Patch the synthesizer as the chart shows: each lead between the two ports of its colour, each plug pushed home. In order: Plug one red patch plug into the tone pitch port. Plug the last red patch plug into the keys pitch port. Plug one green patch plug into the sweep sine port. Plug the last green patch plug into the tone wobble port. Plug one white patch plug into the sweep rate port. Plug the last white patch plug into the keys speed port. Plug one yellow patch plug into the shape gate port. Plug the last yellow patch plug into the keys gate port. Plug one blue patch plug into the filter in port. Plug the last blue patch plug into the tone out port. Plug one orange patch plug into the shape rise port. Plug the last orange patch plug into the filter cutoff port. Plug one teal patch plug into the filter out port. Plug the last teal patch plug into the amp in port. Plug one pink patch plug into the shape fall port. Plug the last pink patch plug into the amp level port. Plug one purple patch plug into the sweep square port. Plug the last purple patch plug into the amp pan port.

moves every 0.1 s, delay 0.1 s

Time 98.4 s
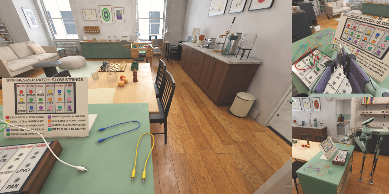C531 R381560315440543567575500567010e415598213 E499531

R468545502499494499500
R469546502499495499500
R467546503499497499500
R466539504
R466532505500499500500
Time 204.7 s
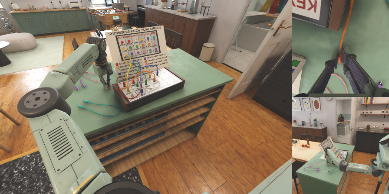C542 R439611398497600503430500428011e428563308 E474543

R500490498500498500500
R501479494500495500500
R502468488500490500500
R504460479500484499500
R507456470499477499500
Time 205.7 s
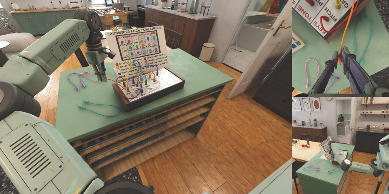C542 R446582375499600501483501401011e420547292 E474543

R541479460499474493500
R547482465500476493500
R552483472500477493500
R555484482501477492500
R558484492503478491500e507496509
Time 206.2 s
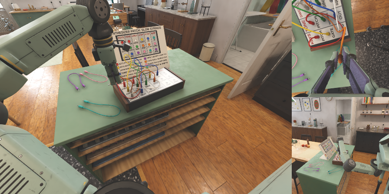C542 R469571355508600504531501405011e418538281 E474543

R560485502505477490500e508506522
R558486513506478490500e512511531
R556487524507478490500e517511536
R553489532509477490500e521511537
R547493540511475490500e522512536
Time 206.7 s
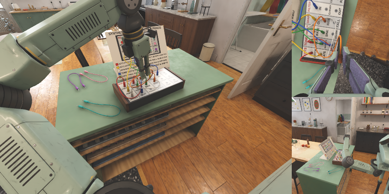C542 R499562358519596518567501426011e425539292 E474543

R540496546513474491500e523508531
R533501551515472492500e523510529
R527507554517471493500e523506524
R519516554518470494500e522509523
R512524551519470496500e522513523
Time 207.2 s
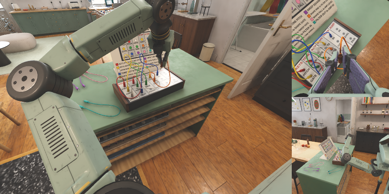C542 R520562382517586549594501467011e438543309 E474543

R506532543518473498500e520513520
R502539535516476500500e519511517
R499540525512481501500
R498536516508488501500
R498528509505493501500
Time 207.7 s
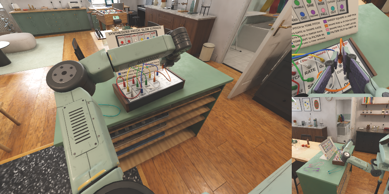C542 R523579403491568573599500513011e448549319 E474543

R499519503
R499511500501499500500
hold
hold
hold
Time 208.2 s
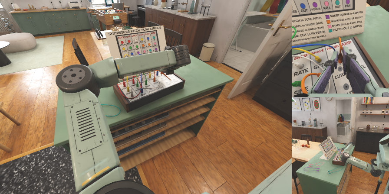C542 R523588405485564575598499519011e450553321 E474543

R501502497
R502504493
R501505493
R501505496
R500505499
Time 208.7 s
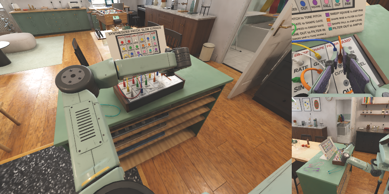C542 R523589403485564575598500519011e449553321 E474543

R500506500
R500506499
R501506498
R501505497
R501505495
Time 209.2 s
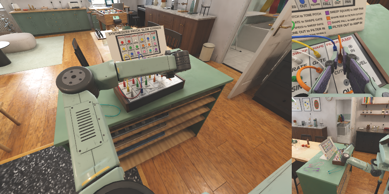C542 R523591403485563576598499519011e449555321 E474543

R501504493
R502504493
R502505494
R501505495
R501505497
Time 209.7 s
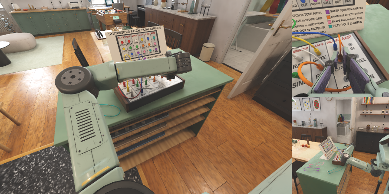C542 R524592401485563576598500519011e449554321 E474543

R500504499498500500500
R501504500496500500500
R501504499494500499500
R501504499495500499500
hold
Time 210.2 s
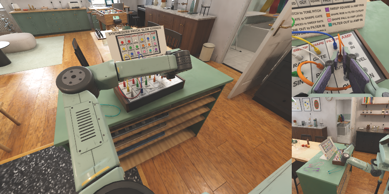C542 R524592400486567573598500520011e449554321 E474543

hold
R500507499
R500510499
R500512499
R500513499
R500512500
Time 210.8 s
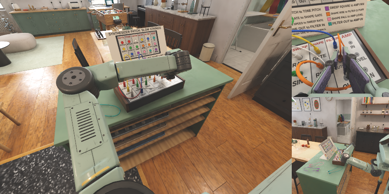C542 R524593400486566573598500520011e449555322 E474543

hold
R500506500
R500502500
R500501500
hold
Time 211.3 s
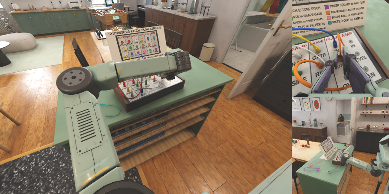C542 R524593400486567573598500519011e449555321 E474543

hold
R500501500499500500514
R500501499499500500513
R500500500
hold
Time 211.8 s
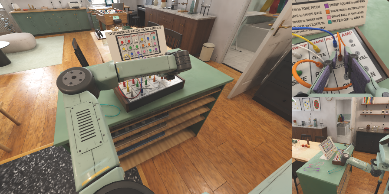C542 R524594400486568572598500519021e449555321 E474543

hold
hold
R501498498
R501494494
R502485489499500500500
R503474483497500499500
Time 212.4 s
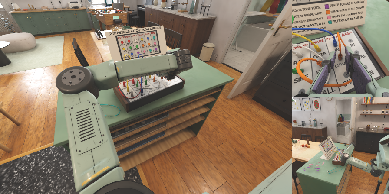C542 R524592398486568572598500519024e449554321 E474543

R502464476494502499500
R500457470491504499500
R494457464488509499500
R485465460487515499500
R475475456487522500500
